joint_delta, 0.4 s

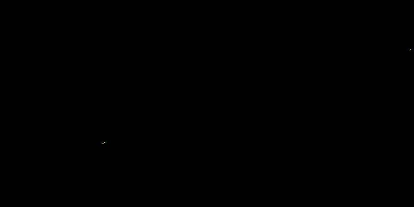R joints 16 69 -29 122 50 0 107, 624 -224 1212, 71 70 0, 0 0 -100, 68. L joints 168 -24 134 93 54 114 149, 432 13 1478, 0 0 -100, 0 -100 0, 138. Torso joints 514. Camera -655 -400 2070, 87 -5 -49, -1 -100 9

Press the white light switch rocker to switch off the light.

R450563513520513559508558
